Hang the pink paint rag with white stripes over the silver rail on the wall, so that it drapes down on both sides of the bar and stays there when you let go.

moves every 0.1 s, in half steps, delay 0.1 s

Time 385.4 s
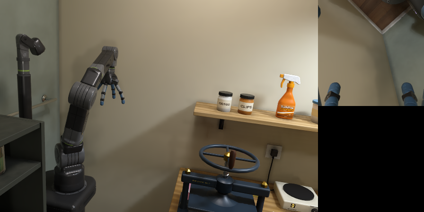C514 R437589598500600500402500520150t500414647i586500647m500586647r414500647e425567517

hold
R509512500499500498500t500506500i494500500m500494500r506500500
R524530500500498496500t500512500i489500500m500489500r511500500
R547554500503496492500i489500500m500489500r511500500
R566576500504494489500t500509499i489500499m500489499r510500499
R580590500504494485500t500506500i489500500m500489500r511500500
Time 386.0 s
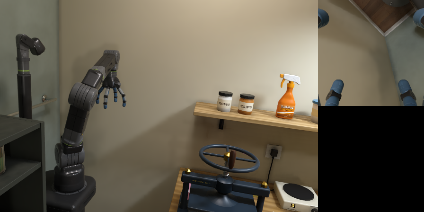C514 R442595598503600500402503518133t500425647i575500647m500575647r425500647e426568515

R586598499504494485500t500506500i489500500m500489500r511500500e519516469
R587600501503494483500t500505500i488500500m500488500r512500500e520516473
R589602500503494483500t500506500i489500500m500489500r511500500
R589602500503494483500t500507500i489500500m500489500r511500500
R590600498504494485500t500508500i488500500m500488500r512500500
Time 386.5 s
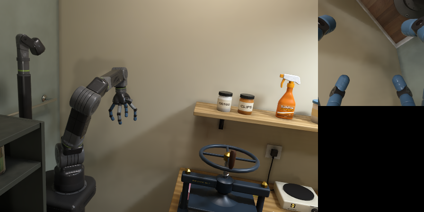C514 R461617598514599503402514514107t500434647i558500647m500558647r441500647e430571510

R590598495504494485500t500509500i488500500m500488500r512500500
R591598492502494486500t500509500i489500500m500489500r511500500e513506498
R593596491503494488500t500509500i495500500m500495500r505500500
R594594489502494490500t500509500i496500500m500496500r504500500
R597592485501494493500t500503500
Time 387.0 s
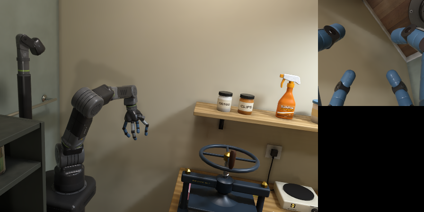C514 R481638597523597505403523510081t500448647i545500647m500545647r455500647e432572509

R599590480499494494500t500509498i483500496m500483496r517500496e529506519
R602586476t500503500i499500500m500499500r501500500e542512518
R604582471499496498500t500505500e554522512
R604580468498496501500t500502501e565532507
R606578463496494502500
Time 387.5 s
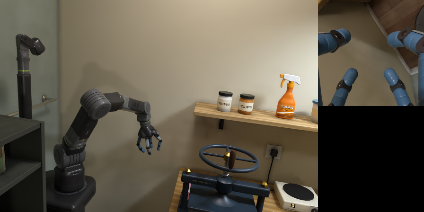C514 R503657592525597506403525506069t500455646i540500647m500540647r459500647e440574513

R608574462497496504500
R610572461496496506500
R614566464496496511500
R619558466495496513500
R621544471495496518500
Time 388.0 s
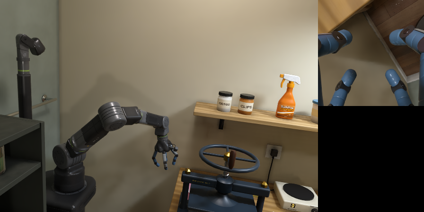C514 R527673585519598504402519502069t500457647i542500647m500543647r457500647e457586513

R619530479495498522500
R608520485496498524500
R591512490495498522500
R565508493497498517500
R537504498
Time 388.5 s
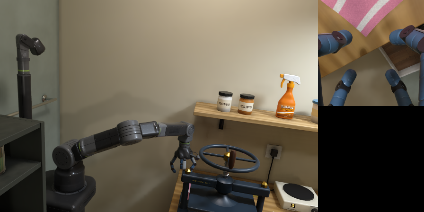C514 R550679581502600501400502499069t500457647i543500647m500543647r457500647e476606521

hold
hold
hold
hold
R502520499
R503540501
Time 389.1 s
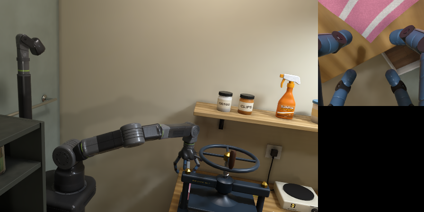C514 R553679580500600500400500499069t500457647i543500647m500543647r457500647e479611526

R504562500e508520503
R504566503
R504562503
R501550502
R500528500
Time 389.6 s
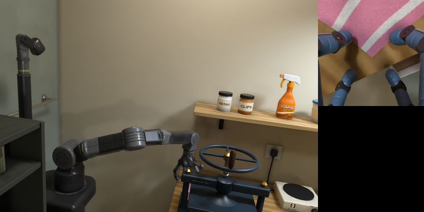C514 R553690581500600500400500499069t500457647i543500647m500543647r457500647e481615526

hold
hold
R500504500t500503500i497500500m500497500r503500500
Rt500505500i495500500m500495500r505500500
Rt500505500m500495500r505500500
Rt500505500m500495500r505500500
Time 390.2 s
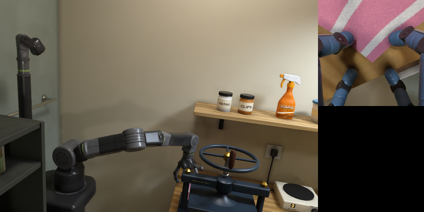C514 R553693580500600500400500499063t500460647i540500646m500540647r460500647e481616526

R498504501t500505500i495500500m500495500r505500500
Rt500505500m500495500r505500500
Rt500505500i496500500m500495500r505500500
Rt500505500i496500500m500495500r505500500
Rt500505500i496500501m500495500r505500500
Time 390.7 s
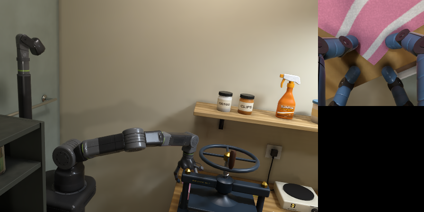C514 R553693581501600500400501499050t500467647i535500646m500533647r467500647e481616526

Rt500505500i496500501m500495500r505500500
Rt500505500i496500500m500495500r505500500
Rt500505500i495500500m500495500r505500500
Rt500505500i495500500m500495500r506500500
Rt500505500m500494500r506500500
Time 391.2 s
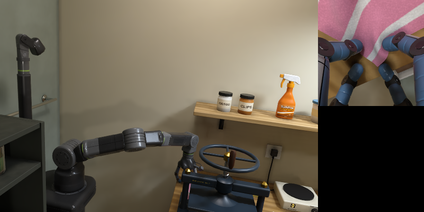C514 R553693581501600500400501499037t500474647i531500646m500527647r473500647e481616526

Rt500505500i496500500m500494500r506500500
Rt500505500i496500500m500494500r506500500
Rt500505500i496500500m500494499r506500499
Rt500505500i496500500m500494499r506500499
Rt500505501i496500501m500494500r506500500
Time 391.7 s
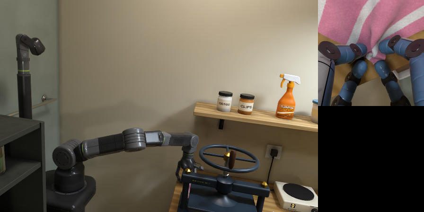C514 R553694581501600500400501499020t500482646i524500646m500518647r482500647e481616526

Rt500504500i496500500
Rt500505500i496500500m500496500r505500500
Rt500505500i495500500m500495500r506500500
Rt500505500m500495500r506500500
Rt500505500i496500500m500495500r506500500
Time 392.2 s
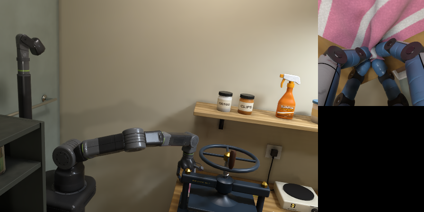C514 R553693581501600500400501499006t500490647i519500646m500512647r489500647e481616526

Rt500505500i495500500m500494500r507500499
Rt500506500i495500500m500493499r508500499
Rt500507499i495500500m499492499r509500500
Rt500502498i493500499m499490500r508500500
Ri492500499m499496498r504500497
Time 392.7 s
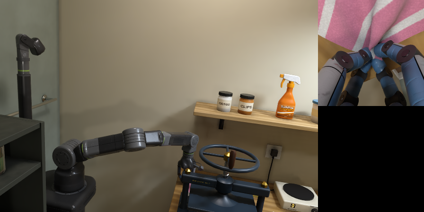C514 R553693581501600501400501499001t500493649i516500648m501510649r492500650e481616526

Rt500501498i491500498
R501512497498500501500t500507497i492501496m499489494r511501495
Rt500520489i474500483m499470481r531501481
Rt500530478i460500467m500455463r546500463
Rt500535471i454500457m499449450r551500450
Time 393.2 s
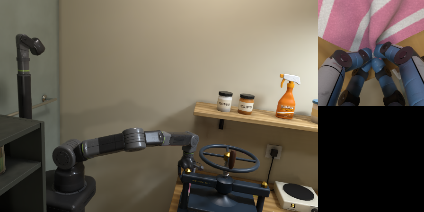C514 R553693581500600500400500499000t500493648i514500648m501508649r494500650e481616526

hold
Rm499450451
Ri455500459r550500451
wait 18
R496484500500498496500
R491458504501494488500
R482420513501490479500
R474398521502484471500e450412468
R465396525503482463500e438402467
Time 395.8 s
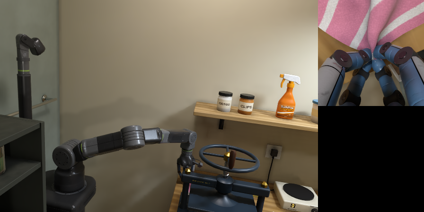C514 R552687582506600501400506496000t500493647i513500647m501508649r494501650e479611523

R460404528502478462500t500534472
R451406528501474464500
R442400527501470469500
R434394524501468475500
R431390522502468481500
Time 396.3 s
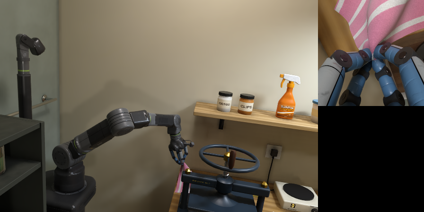C514 R544665587532595506408532480000t500493647i513501647m501508649r494501650e464591516

R431388517500468487500
R430386515499468489500
R431386513500468491500
R429388514499468494500
R431388513499468494500
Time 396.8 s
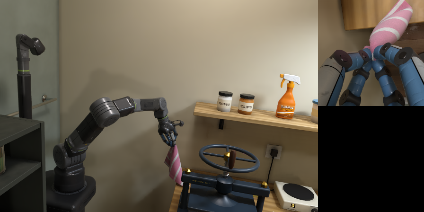C514 R529640592540590515420543459000t500493647i512501647m501508649r494501649e449581509

R429388514498468492500
R433390512500470491500
R436396510500472491500
R449414509499476494500
R461436507500482496500
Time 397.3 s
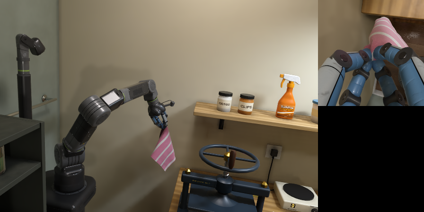C514 R514616595542588525434548441000t500494647i512501647m501508649r494501649e440578503

R478464504
hold
R498496501500498500500
hold
hold
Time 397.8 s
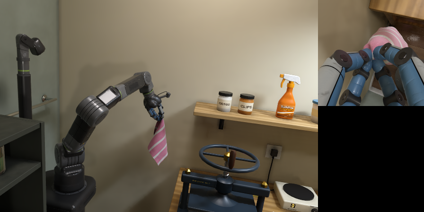C514 R509608596541587528440549436000t500494647i512501647m501508649r495501649e439578501

hold
hold
hold
hold
R484488503497486499500
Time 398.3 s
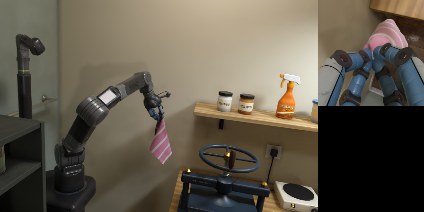C514 R509608596541587528441549436000t500494647i512501647m501508649r495501649e439578502

R464476508494470496500
R439458516489448496500
R423448519488434494500
R413440521489424492500
R409438523490420489500
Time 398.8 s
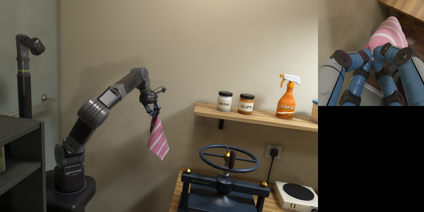C514 R502603598537587532456547424000t500494647i512501647m501508649r494501649e442581500

R409436523493418486500
R409436523495418485500
R408438521499420483500
R408438521500420480500
R407440519503420479500
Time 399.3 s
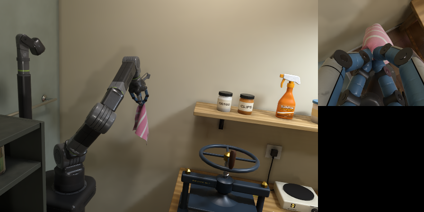C514 R480588603520586546518543412000t500494647i512502647m501507649r494501650e449585500

R407440519505420478500
R407442518507422477500
R408442515508422474500
R408442512508422474500
R407442509510422473500r550500450
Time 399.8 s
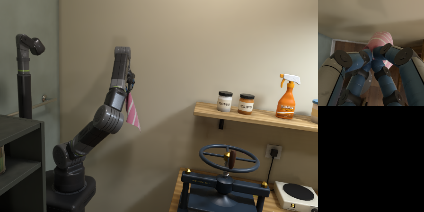C514 R461576607506583556567539436000t500494647i512502647m500507649r494500650e456587506

R407444509512424474500
R405446505516424473500
R406448502516424473500
R405450501518424472500
R406450498520424473500
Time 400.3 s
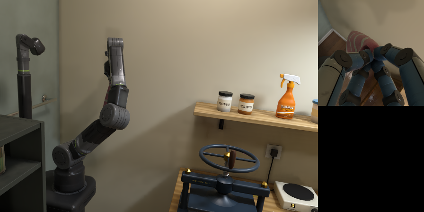C514 R438562609486578562597522494000t500495646i512503647m500507649r494500650e460587517

R406450493523424474500
R407452491524426475500
R404454488526426476500
R403456486527426478500
R404458484530426479500
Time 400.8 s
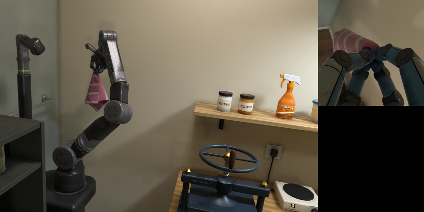C514 R417551607466572560587499550000t500495646i512503647m500506649r493500650e461585530

R404458479533428480500
R405460476536428483500
R404460475540430486500
R405460476542430487500
R401460478548432489500
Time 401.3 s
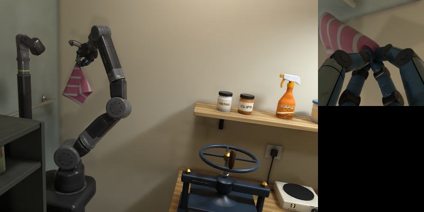C514 R395542603445564553546471584000t500495646i512504647m500506649r493500650e460584543

R399460477550436489500
R391464481548442493500
R384468484542448496500
R380476490533456500500
R380482495523466502500
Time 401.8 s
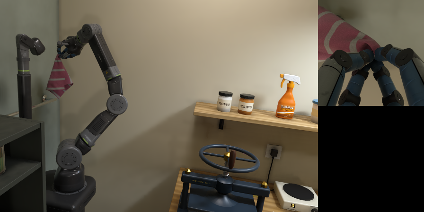C514 R374534598428553544507442581000t500495646i512504647m500506649r493499650e456583556

R383490500509476505500
R386494503500482504500
R403498506495488504500
R423498505495492504500
R455500503
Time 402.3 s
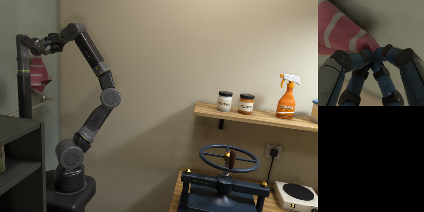C514 R346531597418548532490433574000t500495646i512504647m500506649r493499650e445578564

R478500501
hold
hold
hold
hold
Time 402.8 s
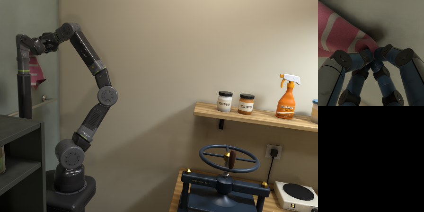C514 R340531598417547530489434574000t500495646i512504647m500506649r493499650e442577565

hold
hold
hold
R493524503494496501500
R486548504488494499500
